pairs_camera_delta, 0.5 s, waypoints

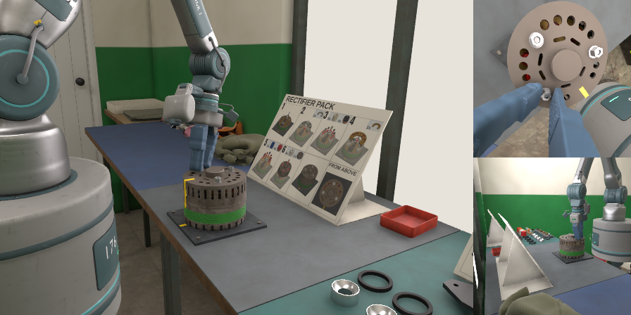R -95 21 908, -12 99 4, -43 -2 -90, 17. Camera 399, 0 -96 -27

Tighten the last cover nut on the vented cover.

position x=+2 y=+1 z=+2 rotation rx=+0.0 ry=+0.2 rz=+0.0 grip=-7
